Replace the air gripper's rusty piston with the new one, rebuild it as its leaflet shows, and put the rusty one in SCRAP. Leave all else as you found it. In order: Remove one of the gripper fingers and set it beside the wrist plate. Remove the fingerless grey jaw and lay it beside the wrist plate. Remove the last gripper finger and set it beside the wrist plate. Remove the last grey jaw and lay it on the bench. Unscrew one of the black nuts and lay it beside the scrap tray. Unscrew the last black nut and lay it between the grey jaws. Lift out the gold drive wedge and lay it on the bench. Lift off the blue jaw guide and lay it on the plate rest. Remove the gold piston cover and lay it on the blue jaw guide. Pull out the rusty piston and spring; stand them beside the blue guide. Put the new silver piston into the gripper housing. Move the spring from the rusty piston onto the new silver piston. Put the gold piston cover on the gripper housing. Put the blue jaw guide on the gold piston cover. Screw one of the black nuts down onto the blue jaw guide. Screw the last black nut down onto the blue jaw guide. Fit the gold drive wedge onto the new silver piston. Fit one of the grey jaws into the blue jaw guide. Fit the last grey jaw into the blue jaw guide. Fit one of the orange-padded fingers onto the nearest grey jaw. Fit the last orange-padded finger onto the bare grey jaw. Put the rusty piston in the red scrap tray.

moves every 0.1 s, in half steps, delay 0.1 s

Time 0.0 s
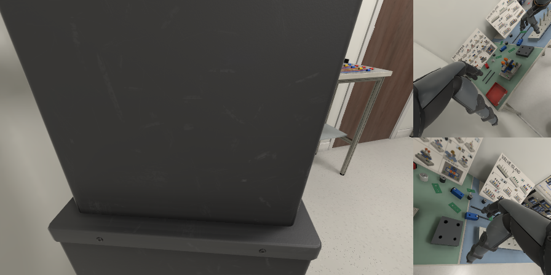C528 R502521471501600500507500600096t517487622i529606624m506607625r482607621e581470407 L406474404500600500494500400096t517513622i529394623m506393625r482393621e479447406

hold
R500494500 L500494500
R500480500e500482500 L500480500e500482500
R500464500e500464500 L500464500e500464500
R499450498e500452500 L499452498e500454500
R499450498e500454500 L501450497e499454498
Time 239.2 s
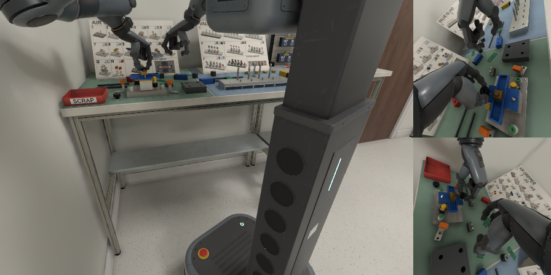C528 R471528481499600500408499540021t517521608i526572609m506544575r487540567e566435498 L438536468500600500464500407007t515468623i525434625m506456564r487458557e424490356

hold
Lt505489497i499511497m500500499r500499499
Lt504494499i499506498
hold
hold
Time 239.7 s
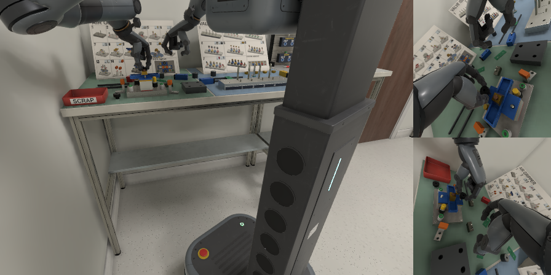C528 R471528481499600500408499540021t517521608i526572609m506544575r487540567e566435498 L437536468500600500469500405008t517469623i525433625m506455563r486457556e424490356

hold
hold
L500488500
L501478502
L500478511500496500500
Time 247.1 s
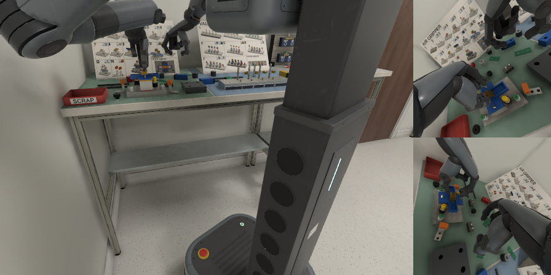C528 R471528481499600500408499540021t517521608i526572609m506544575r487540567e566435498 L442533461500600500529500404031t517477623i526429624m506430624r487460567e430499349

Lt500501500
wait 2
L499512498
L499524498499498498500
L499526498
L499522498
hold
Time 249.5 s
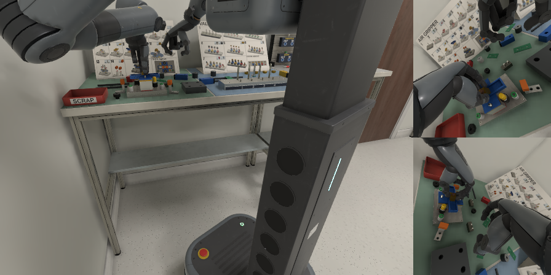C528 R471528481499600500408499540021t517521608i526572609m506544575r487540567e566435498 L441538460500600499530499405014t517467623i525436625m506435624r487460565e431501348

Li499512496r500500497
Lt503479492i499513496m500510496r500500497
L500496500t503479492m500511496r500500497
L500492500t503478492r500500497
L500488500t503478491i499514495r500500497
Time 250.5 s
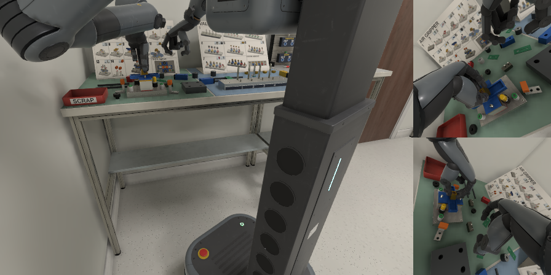C528 R471528481499600500408499540021t517521608i526572609m506544575r487540567e566435498 L442536460501600500530499404012t516465623i525438624m506436624r487459558e431500348

hold
hold
Lt504478491i499512496r500499499
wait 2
L499488498
L499476498
L499466498m500513495
L501464502500502500500
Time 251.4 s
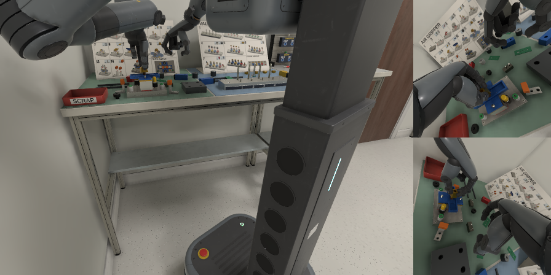C528 R471528481499600500408499540021t517521608i526572609m506544575r487540567e566435498 L442532460501600500530499405009t518463622i525439624m506436624r486457556e430499349

L503474512501508502500
L504490526502514499500
L508510546502526499500t501481492i500505499m500515493
L512526564500540500500
R501500502 L516542580500550500500
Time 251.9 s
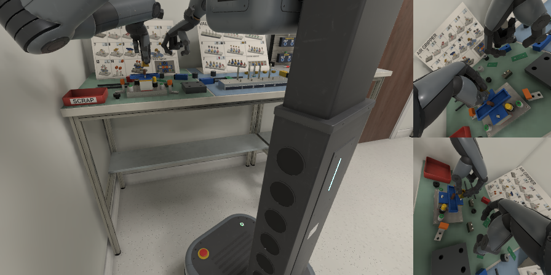C528 R471528481499600500408499540021t517521608i526572609m506544575r487540567e566435498 L443531469500600500510500401006t518462622i524444623m506435625r486457556e428498357

L516554586502552499500
L514560576502546499500
L511562558502536499500
R499500498 L506556536502522499500
L504550520503512501500
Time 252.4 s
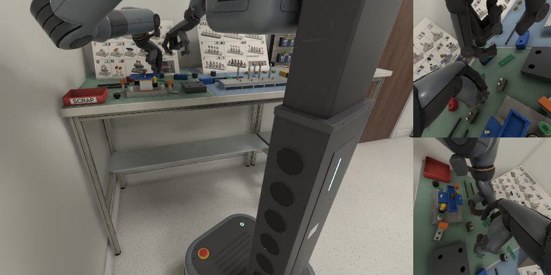C528 R471528482499600500408499540021t517521608i526572609m506544575r487540567e566435498 L447547487501600499474499403006t518462622i524444623m506435625r486457556e431498375

L503542507503506501500
L500536500
L500526500t500481492m500516492
L500518500
hold
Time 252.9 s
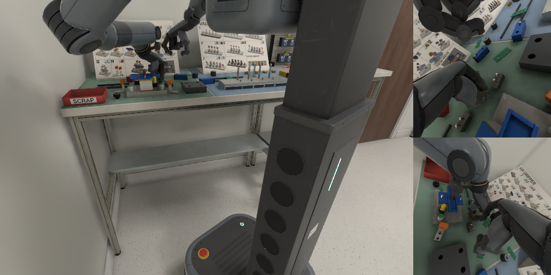C528 R471528481499600500408499540021t517521608i526572609m506544575r487540567e566435498 L447555488500600500471500404006t518462622i524444623m506436624r486457556e433501376

hold
hold
Lt500485494i500502499m500512495
Lt500495499i500501500m500504499
Lt500501500i500499500m500499500
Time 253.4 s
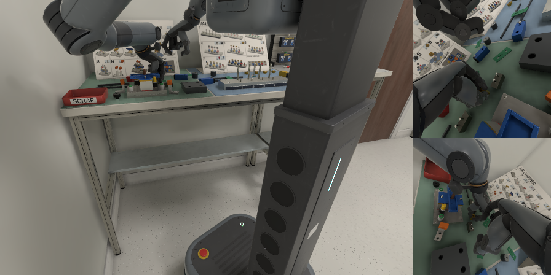C528 R471528481499600500408499540021t517521608i526572609m506544575r487540567e566435498 L447555488500600501471501404007t518463622i524444623m506435624r486457556e433501376

L502506499t500501500i500498500m500499500
Lt500501499i500497500m500498500
Lt500501500i500497501m500498500
L499500498t500507500i501493501m500495500r500501502
Lt500512501i501490501m500493500r500501505
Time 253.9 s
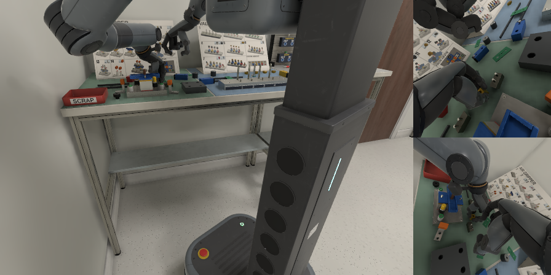C528 R471528481499600500408499540021t517521608i526572609m506544575r487540567e566435498 L447556488500600500471500404014t517467622i525440624m506432625r486458557e433501376

Lt500510501i501491501m500496500r500502506
Li501494501m500499500r500502506
L500498500i500497501m500502500r500501505
L500486500t499501500i500498500r500500504
L500470500
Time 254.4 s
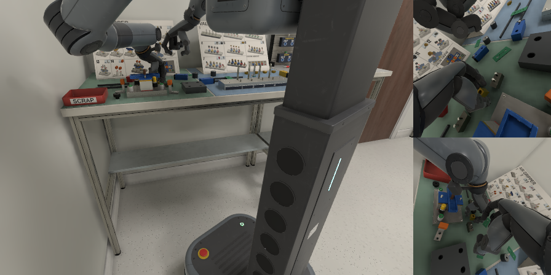C528 R471528481499600500408499540021t517521608i526572609m506544575r487540567e566435498 L447555488500600500471500404031t517477623i526431625m506428625r487460565e433501376

L500446500e483476501
L500428500t500503500i500497500m500498500
L499426498500498500500t500509500i501491500m500492500
L500436489499494498500t500514500i501486500m500487500
L494444466500480500500t500517500i502483500m500483500
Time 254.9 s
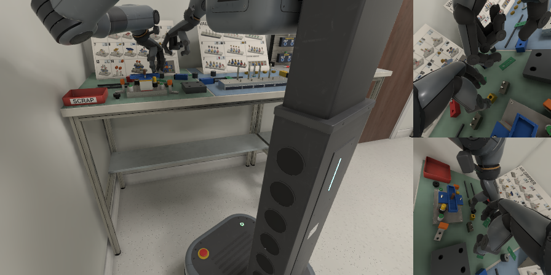C528 R471528481499600500408499540021t517521608i526572609m506544575r487540567e566435498 L447538487500600500474500404046t517484623i526422625m506422625r487460567e429495375

L490454439498464501500t500518500i502483500m500482500
L484474416498452501500t500518500i502483500m500482500
L482492406500444500500t500514500i501488500m500487500
L487510417499450498500
L490520435497460499500i500498500
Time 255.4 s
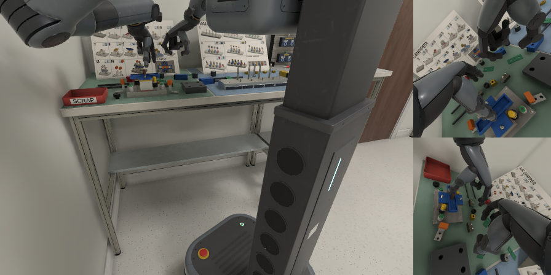C528 R471528481499600500408499540021t517521608i526572609m506544575r487540567e566435498 L443532467500600501515501401094t516509623i529398625m506398625r487460567e428497354

L491520458498472501500
L494516474498484501500
L499508487498494501500
hold
L499500498
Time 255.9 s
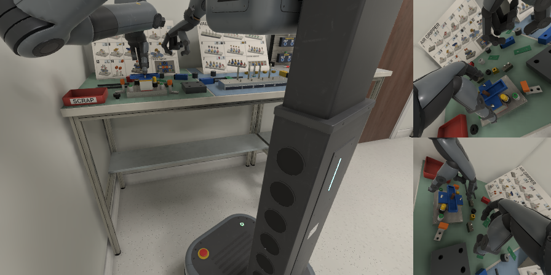C528 R471528481499600500408499540021t517521608i526572609m506544575r487540567e566435498 L441535460500600500529500404095t516509623i529398625m506398625r487460567e429499348

L500500500500500500500
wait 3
L500508500
L500516500
L500524500
L499526498
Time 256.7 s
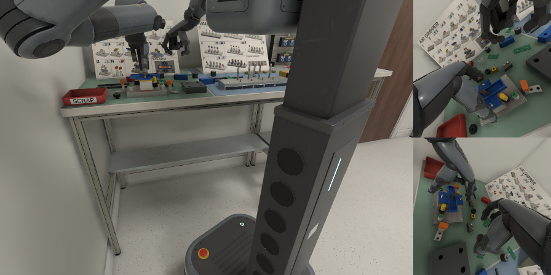C528 R471528481499600500408499540021t517521608i526572609m506544575r487540567e566435498 L441538460500600500529500404095t516509623i529398625m506398625r487460567e430500348

L499522498
L500516500
L500510500
hold
hold
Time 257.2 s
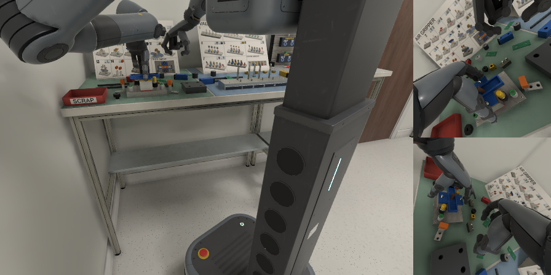C528 R471528481499600500408499540021t517521608i526572609m506544575r487540567e566435498 L441542460500600500529500404095t517509623i529398625m506398625r487460567e431501347

Lt500495501i500502500m500502500
Lt500490501i499508500m500507500
Lt500487501i499511500m500511500
Lt500490500i499508500m500511500
Lt500502500i500500501m500499500
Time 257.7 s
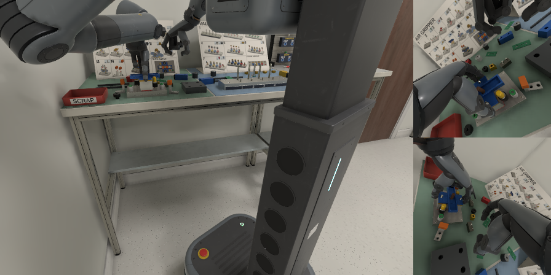C528 R471528481499600500408499540021t517521608i526572609m506544575r487540567e566435498 L441542460500600500529500404079t517499624i528404625m506404625r487460567e431501347

Lt500495501i500502501m500502500r500500498
L501498497t501486502i500507502m500505500r500500497
Lt501482501i499509501m500509500
Li499511501m500510500r500500497
Lr500500497
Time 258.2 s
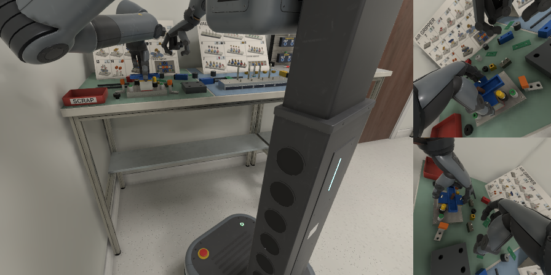C528 R471528481499600500408499540021t517521608i526572609m506544575r487540567e566435498 L441542460500600500529500404077t517497625i528404625m506404625r487459563e431501347

hold
Lr500500497
hold
L501498497
L501490497r500499498
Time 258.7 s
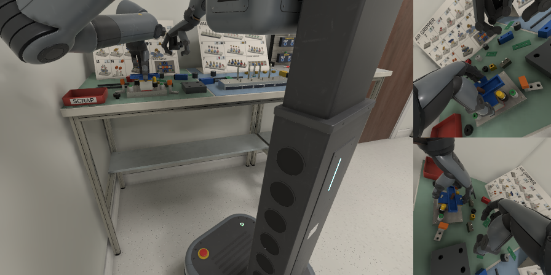C528 R471528481499600500408499540021t517521608i526572609m506544575r487540567e566435498 L441542460500600500529500404077t517498625i528404625m506404625r487459559e431501347

L499480498
L499472498
L501468497t501488499i499510500m500509499r500499498
L501464497
L498466501t500493498i500506499m500506499r500499499
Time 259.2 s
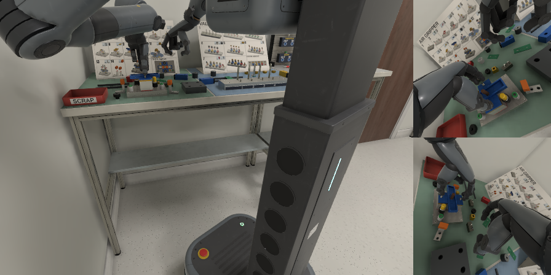C528 R471528481499600500408499540021t517521608i526572609m506544575r487540567e566435498 L441535460500600500529500404051t518482625i527415626m506414624r486458557e430499348

L490472506t499512499i500498499m500500501r500502510
L478482514i500496499m500498500
L454498525t499513500
L430510535i500498500m500498500
L409526546
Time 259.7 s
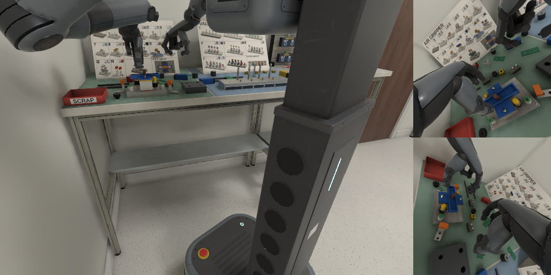C528 R471528481499600500408499540021t517521608i526572609m506544575r487540567e566435498 L432532465500600500529500404064t517493624i527413624m506413624r487460566e428496352

L395538554
L390548554e494492554
L398552551
L414558542
L435560531
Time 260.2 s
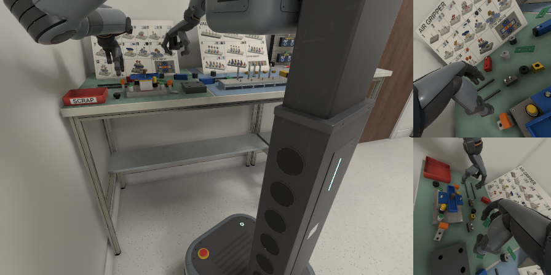C528 R471528481499600500408499540021t517521608i526572609m506544575r487540567e566435498 L405545479501600499529499404065t516494624i527412625m506412625r487460566e427495367

L458554519
L479546511
L491534504
L498520501
L502510499
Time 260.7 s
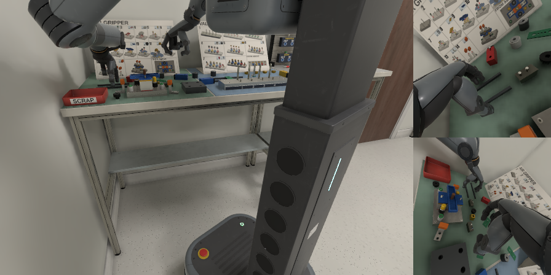C528 R471528481499600500408499540021t517521608i526572609m506544575r487540567e566435498 L399555482500600500529500404065t516494624i527412625m506412625r487460566e430498373

hold
L500502500500498500500
hold
hold
Lt500503500i500497500m500497500
Lt500509500i501491500m500491500
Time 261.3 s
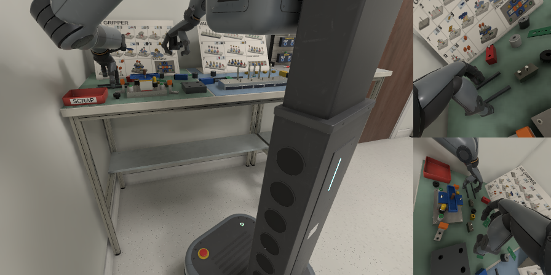C528 R471528481499600500408499540021t517521608i526572609m506544575r487540567e566435498 L399556483500600500530500404065t516494624i527412625m506412625r487460566e430498373

Lt500514499i501486500m500486500
Li501492501
Li501495500
hold
L499496498m500499500
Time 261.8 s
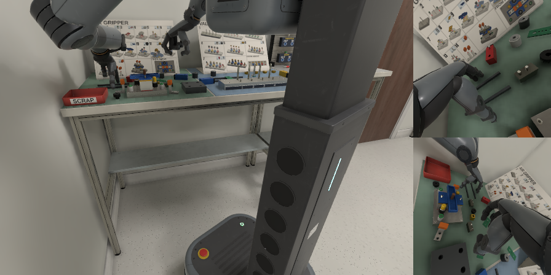C528 R471528481499600500408499540021t517521608i526572609m506544575r487540567e566435498 L399556483500600500530500404094t516508623i529398625m506398625r487460566e430498373

L499486498
L504472498
L516456496
L529446486
L551438472
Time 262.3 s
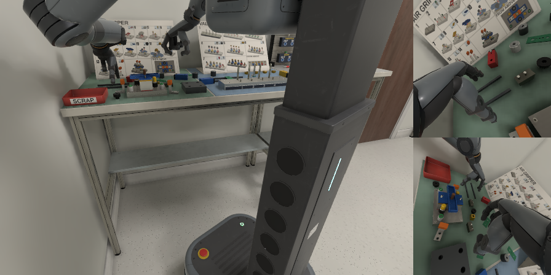C528 R471528481499600500408499540021t517521608i526572609m506544575r487540567e566435498 L401549482500600500530500404094t516509623i529398625m506398625r487460566e429497371

L575436462
L593444453
L606462447e498498442
L604480448
L597494451
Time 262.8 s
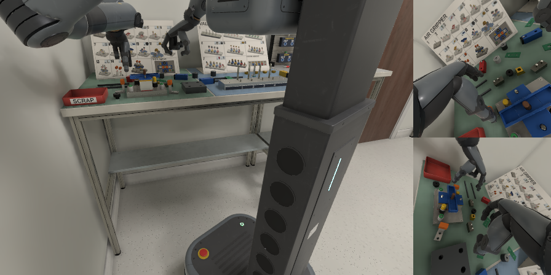C528 R471528481499600500408499540021t517521608i526572609m506544575r487540567e566435498 L426535468499600501530501405094t516509623i529398625m506398625r487460566e427496354

L579500461
L563502470
L545502477
L529502486
hold
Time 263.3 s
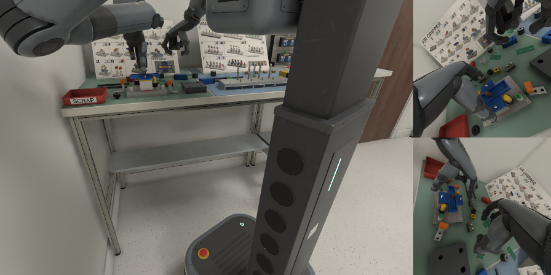C528 R471528481499600500408499540021t517521608i526572609m506544575r487540567e566435498 L440535460500600500530500405094t516509623i529398625m506398625r487460566e429498348

L504502498
hold
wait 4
L500508500500502500500
L500518500
L500524500
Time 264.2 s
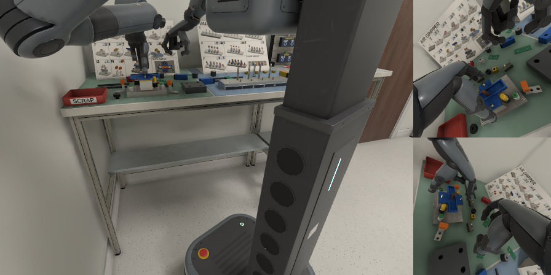C528 R471528481499600500408499540021t517521608i526572609m506544575r487540567e566435498 L441537460500600500529500404094t516509623i529398625m506398625r487460566e430499348

L500526500
L500524500
L500518500
hold
hold
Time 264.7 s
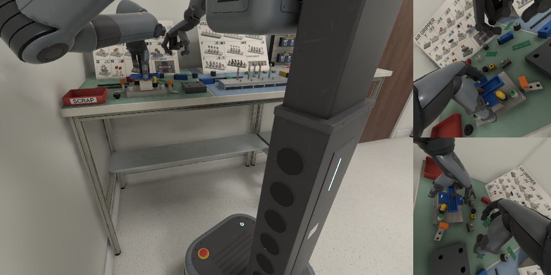C528 R471528481499600500408499540021t517521608i526572609m506544575r487540567e566435498 L441542460500600500529500404094t516509623i529398625m506398625r487460566e431501347

Lt500494501i500502500m500502500
Lt500489501i499507500m500508500
Lt500487501i499510500m500512500
Lm500512500
Lt500501500i500499500m500500499
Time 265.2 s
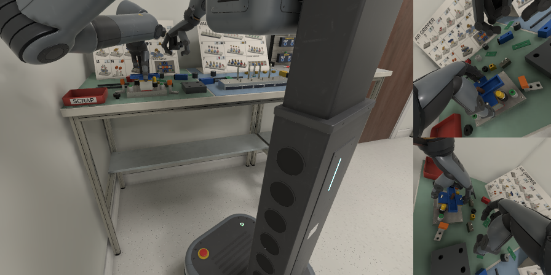C528 R471528481499600500408499540021t517521608i526572609m506544575r487540567e566435498 L441542460500600500529500404078t516499624i528404625m506404625r487460566e431501347

L501500497t501490501i500503501m500503500r500500499
Lt501479500i499508501m500508500r500500497
Lt502472499i499514501m500514500
Lt501474499r500500497
Lt501474498i499515501m500516499r500500497
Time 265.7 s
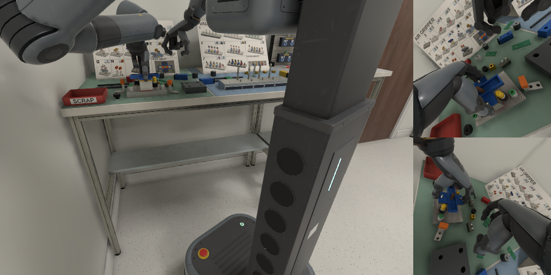C528 R471528481499600500408499540021t517521608i526572609m506544575r487540567e566435498 L441543460500600500529500404076t517497624i528404625m506404624r487460564e431501347

Lm500515499
Lr500500497
Lr500500497
hold
L500496500r500499498
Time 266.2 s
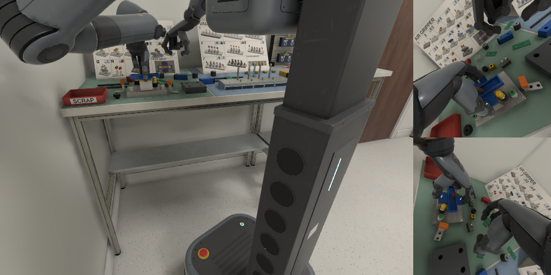C528 R471528481499600500408499540021t517521608i526572609m506544575r487540567e566435498 L441543460500600500529500404076t516497624i528405625m506404624r487460559e431501347

L500492500
L500490500
L499488498r500499499
hold
hold
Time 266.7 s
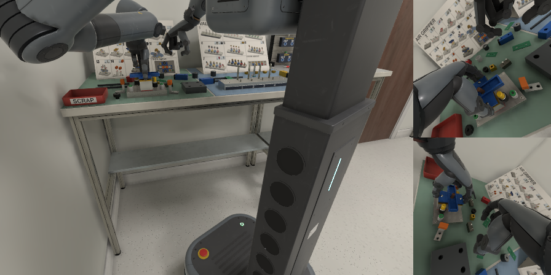C528 R471528481499600500408499540021t517521608i526572609m506544575r487540567e566435498 L441541460500600500529500404076t516497624i528405625m506404624r487458557e431500347

hold
hold
Lt503473499r500499499
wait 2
L500490500
L500480500
L502472499
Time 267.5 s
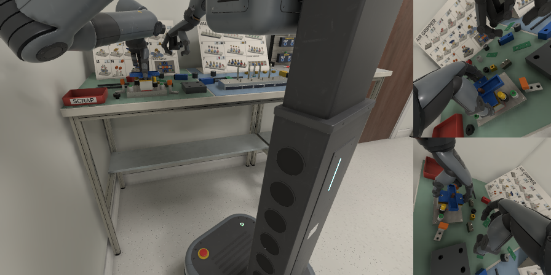C528 R471528481499600500408499540021t517521608i526572609m506544575r487540567e566435498 L441539460500600500529500404076t517498624i528405625m506405624r486457556e430500348

L502468499500502500500
L498466501
L495468504
L481480512
L463494520
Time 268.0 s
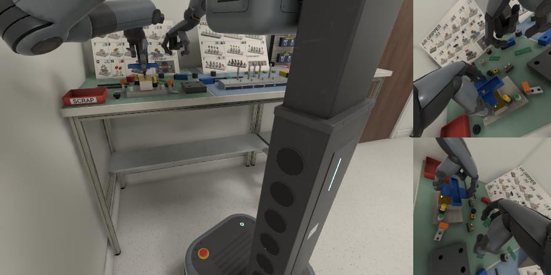C528 R471528481499600500408499540021t517521608i526572609m506544575r487540567e566435498 L440532461500600500528500404076t517498624i528405625m506405624r486457556e428497349

L438508532
L416520543
L402530551500498500500e492490542
L399538553
L402548551
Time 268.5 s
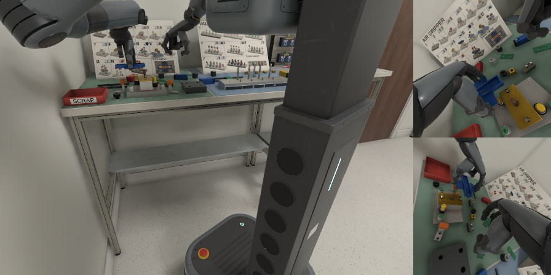C528 R471528481499600500408499540021t517521608i526572609m506544575r487540567e566435498 L420536472500600499529499404076t517498624i528405625m506405624r486457556e427495359

L409554546
L428556536
L444554527
L466550516
L483540507
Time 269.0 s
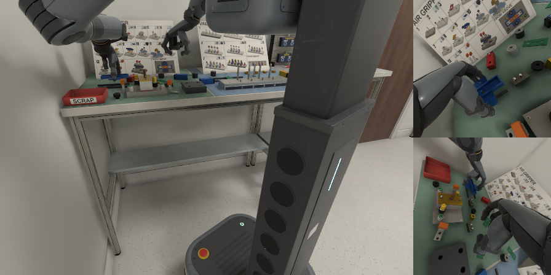C528 R471528481499600500408499540021t517521608i526572609m506544575r487540567e566435498 L400550482501600499529499404076t517498624i528405625m506405624r486457556e429496373

L494528502
L498518501
L500510500
hold
hold
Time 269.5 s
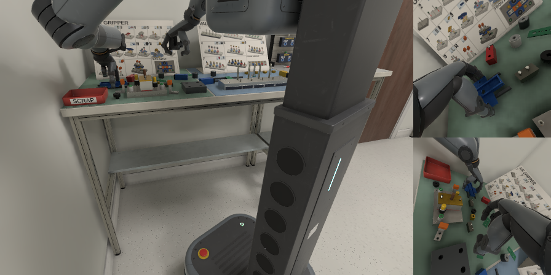C528 R471528481499600500408499540021t517521608i526572609m506544575r487540567e566435498 L399556483500600500529500404076t516498624i528405625m506405624r486457556e430498374

Lt501486500i500507501m500507500
Lt500501500i500501500m500501500
Li500499500m500499500
Lt500501500i500498500m500498500
Lt500501500i500497500m500498500
Lt500502500i500497500m500497500
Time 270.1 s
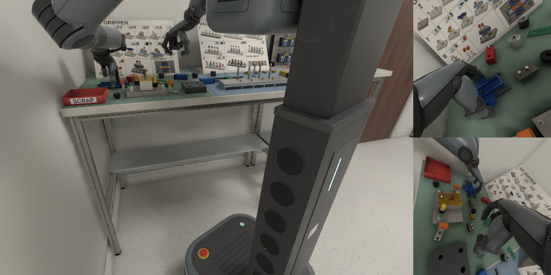C528 R471528481499600500408499540021t517521608i526572609m506544575r487540567e566435498 L399556483500600499529499404082t516501624i528402625m506403624r486457556e430498374

Lt500508499i500496500m500494500r500502504
Lt501507500i500497500m500495500r500503506
Li500498500r500502507
Lr500501506
Lr500500504
Lr500500503
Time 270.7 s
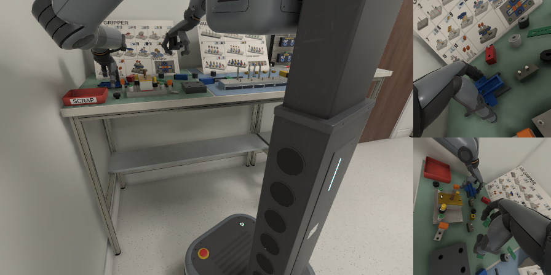C528 R471528481499600500408499540021t517521608i526572609m506544575r487540567e566435498 L399556483500600499529499404094t517508623i529398625m506397624r487460564e430498374

L500492500
L500478500
L507460497
L520448490
L545442477
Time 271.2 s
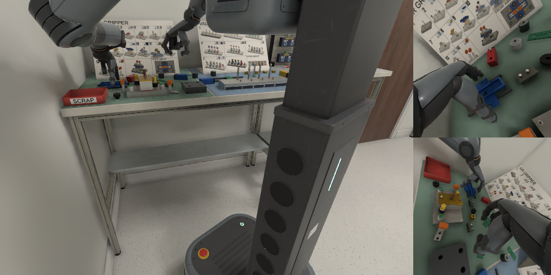C528 R471528481499600500408499540021t517521608i526572609m506544575r487540567e566435498 L400550483500600500529500404094t517508623i529398625m506397624r487460567e429496371

L571442462
L594450450e492496434
L608462442
L612474441
L603482446
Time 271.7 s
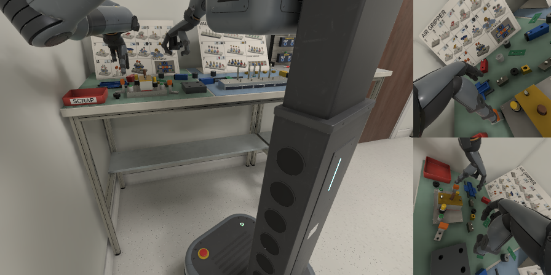C528 R471528481499600500408499540021t517521608i526572609m506544575r487540567e566435498 L422537470499600500529500404094t517508623i529398625m506397624r487460567e427496355

L587490455
L570500465
L547510476
L525518487
L513518495
